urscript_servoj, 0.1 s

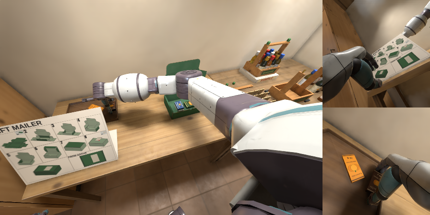R joints 86 27 -83 82 31 -73 81, 852 -73 809, 0 0 -100, 95 -31 0, 104, tips 21 -4 153, 30 120 155, 6 120 154. L joints -33 31 9 127 27 25 -1, 387 319 848, 85 -18 -50, -49 11 -86, 44, tips 21 -26 153, 30 -90 155, 6 -90 155. Torso joints 487. Base. Head -35 49. Camera 175 -44 1448, 53 -37 -76, -57 -82 0
servoj([1.5055, 0.4666, -1.4453, 1.4233, 0.5457, -1.2812, 1.4178]) # right
rq_move(32) # right
set_thumb([0.021, -0.004, 0.153]) # right
set_index([0.030, 0.120, 0.155]) # right
set_middle([0.006, 0.120, 0.154]) # right
servoj([-0.5750, 0.5443, 0.1553, 2.2115, 0.4696, 0.4420, -0.0114]) # left
rq_move(161) # left
set_thumb([0.021, -0.026, 0.153]) # left
set_index([0.030, -0.090, 0.155]) # left
set_middle([0.006, -0.090, 0.155]) # left
set_torso([0.487])
set_base([0.000, 0.000, 0.0000])
set_head([-0.6103, 0.8621])

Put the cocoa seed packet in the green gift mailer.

rq_move(49) # right
set_thumb([0.021, 0.001, 0.153]) # right
set_index([0.030, 0.115, 0.155]) # right
set_middle([0.006, 0.115, 0.154]) # right
set_base([0.000, 0.000, 0.0001])
